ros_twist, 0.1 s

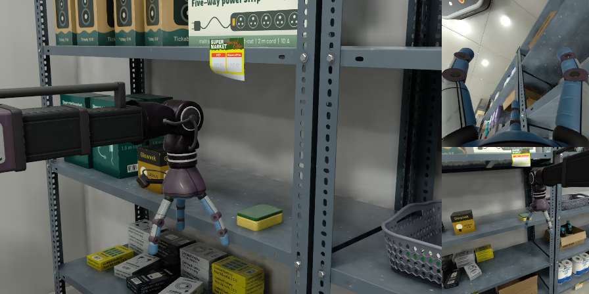R 522 404 25, 4 -3 -100, 71 70 0, 142, tips 0 -82 146, 71 41 147, -71 41 147. Camera 630 -589 417, -4 98 -20, 100 4 0

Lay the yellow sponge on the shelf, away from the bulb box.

twist: {linear: {x: -0.038, y: -0.037, z: 0.000}, angular: {x: 0.00, y: 0.00, z: 0.00}}
gripper: {position: 0.142}
thumb: {thumb_x: 0.000, thumb_y: 0.000, thumb_z: 0.000}
index: {index_x: 0.000, index_y: 0.000, index_z: 0.000}
middle: {middle_x: 0.000, middle_y: 0.000, middle_z: 0.000}
